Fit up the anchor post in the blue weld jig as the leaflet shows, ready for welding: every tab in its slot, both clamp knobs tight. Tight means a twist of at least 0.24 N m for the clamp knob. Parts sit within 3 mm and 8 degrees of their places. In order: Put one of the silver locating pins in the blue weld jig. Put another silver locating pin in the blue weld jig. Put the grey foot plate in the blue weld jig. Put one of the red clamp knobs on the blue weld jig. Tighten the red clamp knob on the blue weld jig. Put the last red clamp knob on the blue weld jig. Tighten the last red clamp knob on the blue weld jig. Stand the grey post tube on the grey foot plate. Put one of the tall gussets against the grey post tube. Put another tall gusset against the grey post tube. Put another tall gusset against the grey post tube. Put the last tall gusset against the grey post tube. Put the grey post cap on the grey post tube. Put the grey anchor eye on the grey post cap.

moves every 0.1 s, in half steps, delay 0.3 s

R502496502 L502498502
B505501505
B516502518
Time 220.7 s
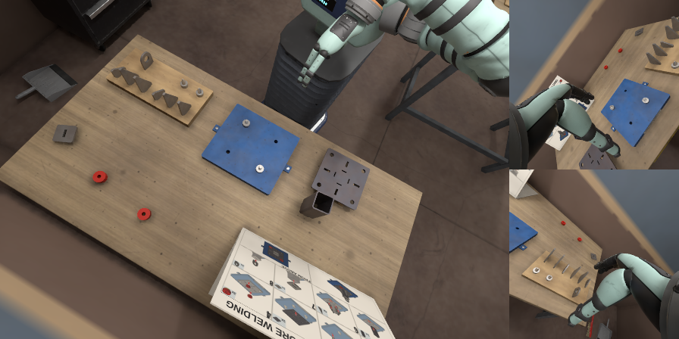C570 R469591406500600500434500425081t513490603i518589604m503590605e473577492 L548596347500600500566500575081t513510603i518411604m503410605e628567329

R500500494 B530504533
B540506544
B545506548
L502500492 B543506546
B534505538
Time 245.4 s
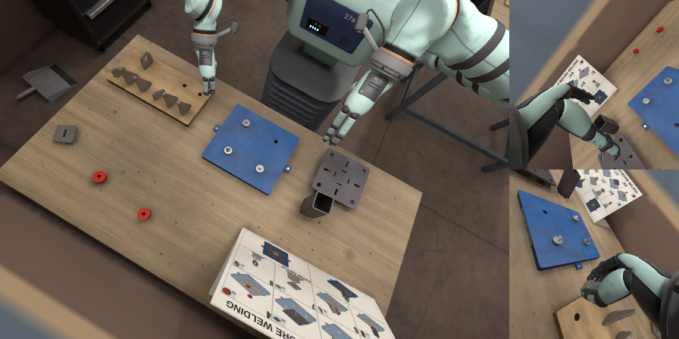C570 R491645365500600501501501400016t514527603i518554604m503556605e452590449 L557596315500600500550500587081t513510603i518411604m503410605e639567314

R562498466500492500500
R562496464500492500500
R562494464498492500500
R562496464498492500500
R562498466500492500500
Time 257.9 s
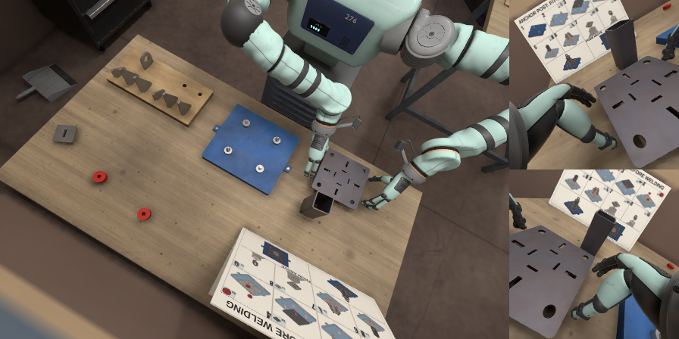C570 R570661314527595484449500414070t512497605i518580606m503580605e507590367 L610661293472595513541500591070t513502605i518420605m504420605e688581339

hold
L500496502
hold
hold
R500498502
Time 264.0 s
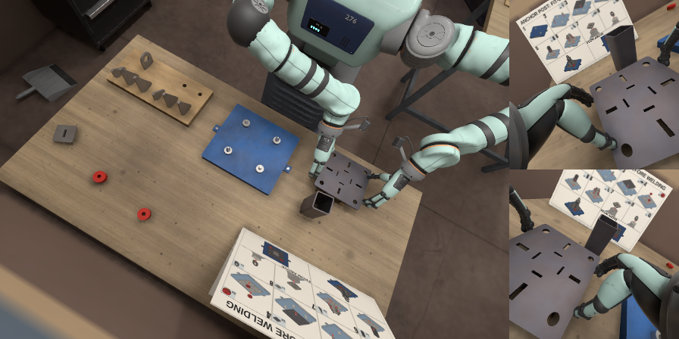C570 R573658312528595487447504415067t510500604i515578605m503580605e509588366 L608657294473595514537497593071t512502605i516418605m504419605e687581339

R502498500506498496500 L492502506508504498500i507507501
R502500500504498496500 L492500506506504498500
R504500500504498496500 L492498508504504498500
R504496500 L492498508504504500500i507507501
hold
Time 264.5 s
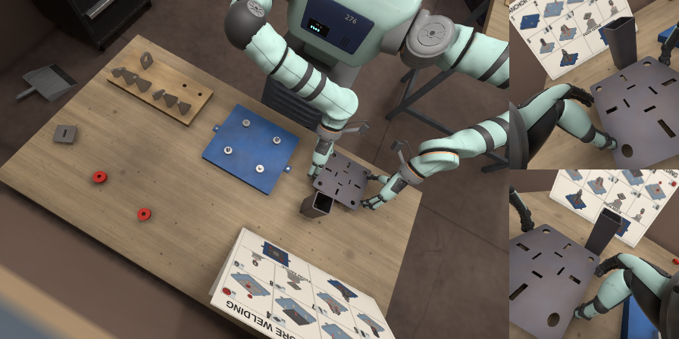C570 R573659312531595495447513416067t510500604i514578605m503580605e508590366 L608659293477595521537488592071t513502605i517419605m504419605e686582336

hold
R502494500t503501500i504500500m500497500 L494494508t500501500i506506501m500501500
R494492506t503508501i504496501m500495500 L500494504t500495500i502508500m500506500
R486488512t504517501i503491501m500492500 L508488498t500489500i500512500m500512500
R480472516t503525499i502485500m500491499 L516474494i499512500m500512500
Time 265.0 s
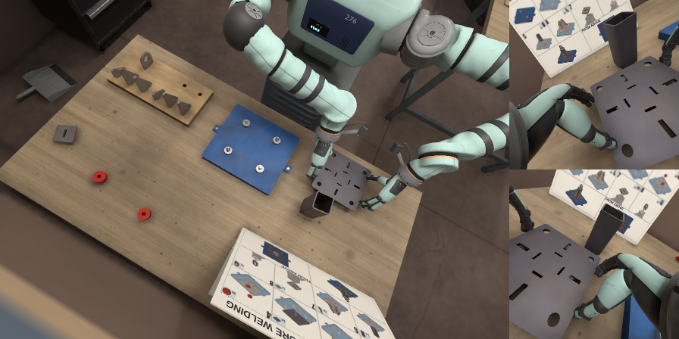C570 R573660312532595497447515417067t509500604i514578605m503580605e508591366 L608659293478595523536486592071t513502605i518419605m504419605e686582336

R480460516500500498500t502523497i501485499m500491499 L520462492t500490499i499512500m500512500
R486468510504508494500t501521494i500485497m500488498 L514466494504494500500t500490500i499512500m500512500
R492482506506512492500t499497501i501497500m500498501 L506480498508490500500t500490500i500510500m500507500
Rt499493502i501498500m500497501 L502492500506494498500t500490500m500505500
Rm500497501 L500496500t501493499i500506499m500503499
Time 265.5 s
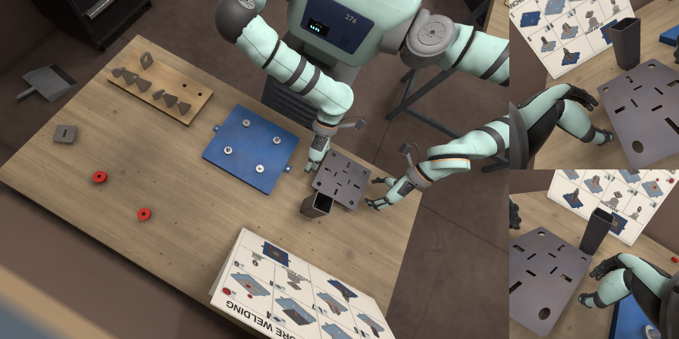C570 R569653315534594496446517418023t514528603i517560605m503566604e503586368 L611653291477594525536485592040t513489604i518436605m504436605e687580340

Ri500499500 Lt500501500i500501500m499500500
Rm500495500 Lt500500499i500501500m499500500
R500496504500502500500t500505499i500498500m500499500 L500496504500498500500t500501500i500499500
R498498504502504498500t500499500i500500501m500499500 L500498502502496500500t500496500i500502500m500501500
R498498502504508494500t500499500i500500501m500498500 L500498502506492500500t501485497i500510498m501505499
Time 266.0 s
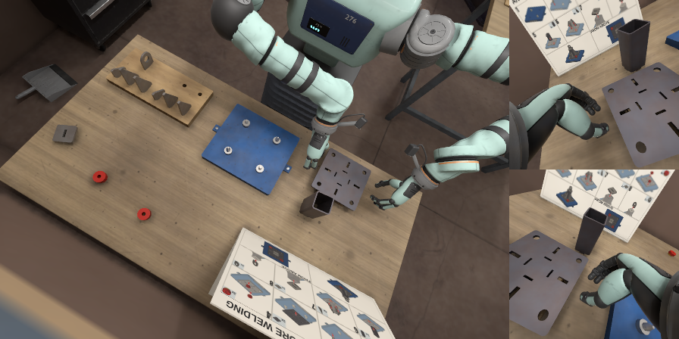C570 R569653315536593497444519420026t513521605i518558605m503561605e502586369 L612652291477594527534482592026t513481604i518444605m503441605e687580340

R498498502504516490500i500501500 L500498502512486500500t502474491i499516494m501509497
R498498504506520488500 L500498500514482500500t500502501i500496501m500500501
R496498504508522486500 L500498500516478500500i500490502
R496498504510524486500 L500498502516476500500
R498498504510526486500 L500498502516478500500m500498500
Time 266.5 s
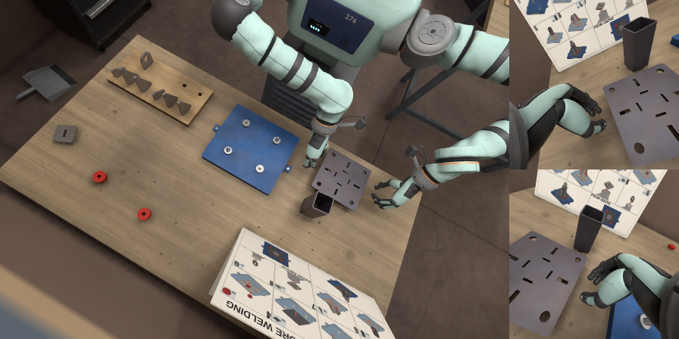C570 R568653315541591496438525426024t513521604i518558606m503558605e501588369 L612653291475592531526476594001t514464600i517455602m504447603e687580338

R498498504508526484500 L502498500518478500500
R498498504508524484500 L502498500518476500500
R498498504510524486500 L500498502518476500500
R496498504510524486500 L500498502518478500500
R498498504508524484500 L502498502516478500500
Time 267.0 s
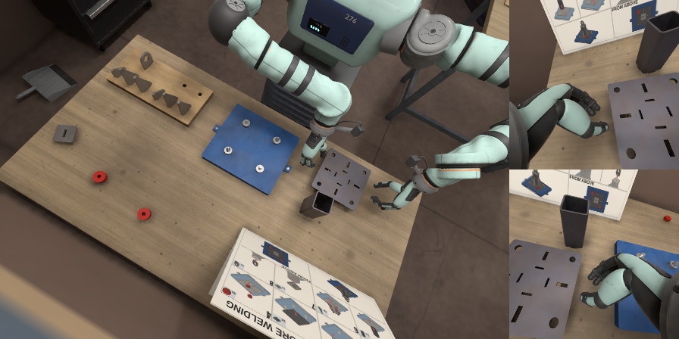C570 R568653315554584492426542447024t513521604i518558605m503558605e499592369 L612653291466585540503459591024t513479605i518442605m503442605e685581336

R498500504508526484500 L502498502516476500500
R498498504510526486500 L502498502518476500500
R498498504510524486500 L502498500518478500500
R498500504508524484500 L500498500516478500500
R498498506508524484500 L500498502516476500500
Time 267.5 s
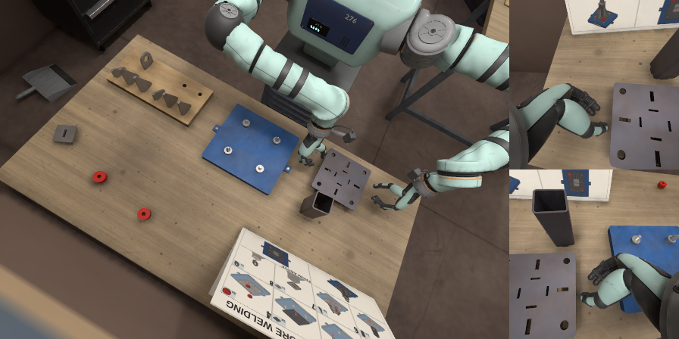C570 R568653316562577486423555468024t513521604i518558605m503558605e498596369 L612653291457578545485445582024t513479605i518442605m503442605e684582334

R498498506510524486500 L502498504518476500500
R500500504510524486500 L502498502518478500500
R500500504510524484500 L502500502516478500500
R498498506510526484500 L502500502516476500500
R498498506508526486500e494528504 L502498502518478500500
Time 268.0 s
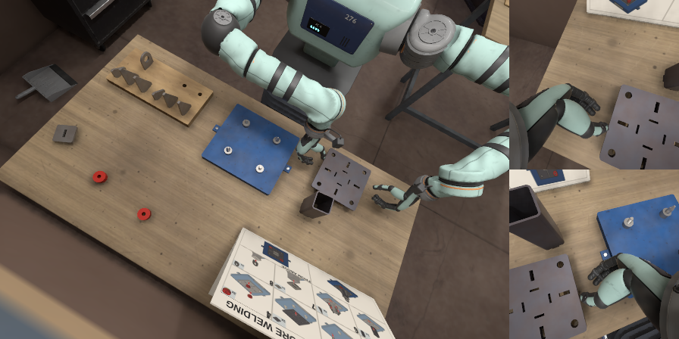C570 R568654316569569477428569494024t513521604i518558605m503558605e496601370 L612653290445569547467431564024t513479605i518442605m503442605e683583332

R500498504508524486500 L502496504518478500500
R500498504508524484500 L500498504516476500500
R500500506510524484500 L500498502516476500500
R500504504508522486500 L500502504516480500500
R504514500506518490500 L494514506512486500500
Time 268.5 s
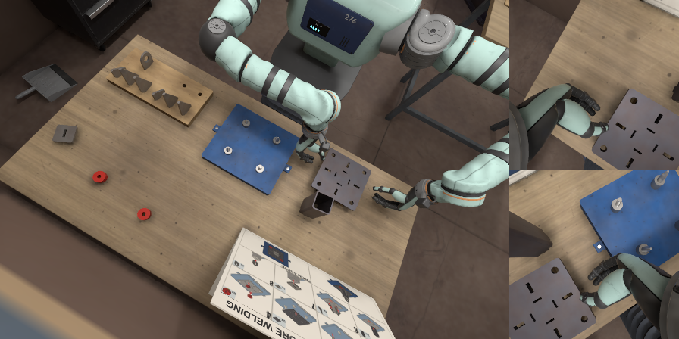C570 R568654316571561465440579517024t513521604i518558605m503558605e493608372 L613654290435562544455422543024t513479605i518442605m503442605e682584331

R510524498504512494500 L490524508508490500500
R512526496 L488524510
R510520496 L490518510
R504508500 L494508506
hold
